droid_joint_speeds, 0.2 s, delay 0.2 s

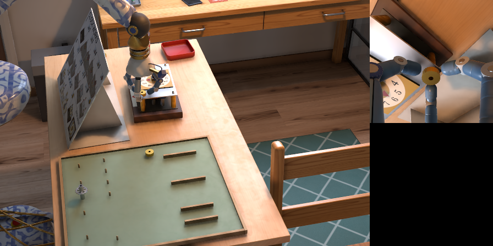R joints -23 54 -39 89 40 52 139, 579 -25 88, 0 0 -100, -98 -18 0, 33, tips 0 -24 133, 21 12 133, -21 12 133. Torso joints 582. Base. Camera 427 -1663 1183, 14 79 -59, 98 -19 -2

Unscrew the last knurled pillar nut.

[0.00, 0.00, 0.00, 0.00, 0.00, 0.00, 0.00, 0.83, 0.000, 0.023, 0.000, -0.022, -0.013, 0.000, 0.024, -0.011, 0.003, 0.000, 0.000, 0.000, 0.00]
